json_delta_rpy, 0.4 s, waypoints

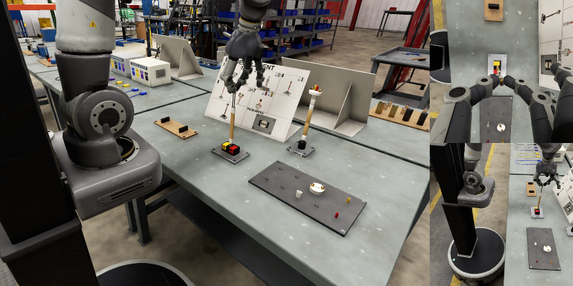R 510 37 263, 4 26 -96, 99 8 7, 5, tips 0 -15 176, 30 94 176, 0 13 179, -30 95 176. Camera -52 -535 504, 56 66 -50, 77 -64 2

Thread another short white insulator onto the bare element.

{"arm": {"position": {"x": 0.0, "y": 0.0, "z": 0.3}, "grip": 0.13, "thumb": {"thumb_x": 0.0, "thumb_y": -9.5, "thumb_z": 0.1}, "index": {"index_x": 0.0, "index_y": 9.0, "index_z": -4.0}, "middle": {"middle_x": 0.0, "middle_y": 9.2, "middle_z": 0.0}, "ring": {"ring_x": 0.0, "ring_y": 8.0, "ring_z": -4.0}}}
